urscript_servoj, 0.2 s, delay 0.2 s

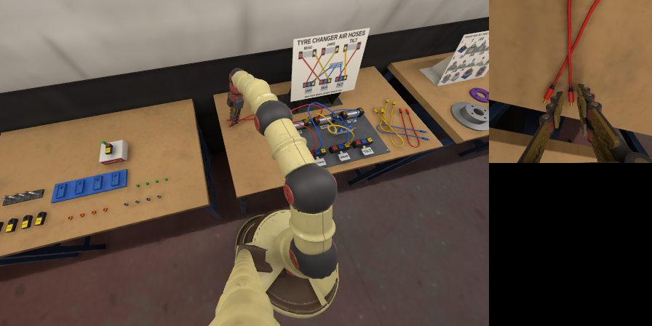R joints -28 42 41 33 10 67 -111, 683 394 48, -12 12 -99, -72 -69 0, 25. Torso joints 252. Base. Camera 40 208 861, 41 7 -91, 18 -98 0
servoj([-0.4827, 0.7401, 0.7199, 0.5674, 0.1786, 1.1652, -1.9309])
rq_move(207)
set_torso([0.252])
set_base([0.000, 0.000, 0.0000])

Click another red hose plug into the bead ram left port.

servoj([-0.4842, 0.7638, 0.7373, 0.5572, 0.1815, 1.1299, -1.9352])
set_base([0.000, 0.000, -0.0001])
